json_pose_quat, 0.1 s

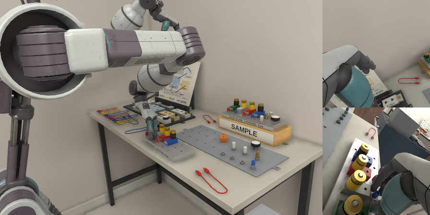R 500 55 900, -6 -5 -100, -36 -93 7, 18, tips 21 39 153, 34 78 155, 9 77 155. L 752 159 1326, 0 0 -100, -100 0 0, 119, tips 22 14 152, 30 -130 154, 6 -130 154. Camera -125 -869 1372, 58 76 -29, 78 -62 -7
{"right": {"position": [0.500, 0.055, 0.900], "rotation": [0.031, 0.982, -0.184, -0.024], "gripper": 0.018, "thumb": [0.021, 0.039, 0.153], "index": [0.034, 0.078, 0.155], "middle": [0.009, 0.077, 0.155]}, "left": {"position": [0.752, 0.159, 1.326], "rotation": [0.001, -0.706, 0.708, -0.002], "gripper": 0.119, "thumb": [0.022, 0.014, 0.152], "index": [0.030, -0.130, 0.154], "middle": [0.006, -0.130, 0.154]}}

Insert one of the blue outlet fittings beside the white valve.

{"right": {"position": [0.500, 0.055, 0.905], "thumb": [0.021, 0.039, 0.154], "index": [0.034, 0.077, 0.154]}, "left": {"position": [0.752, 0.159, 1.325]}}
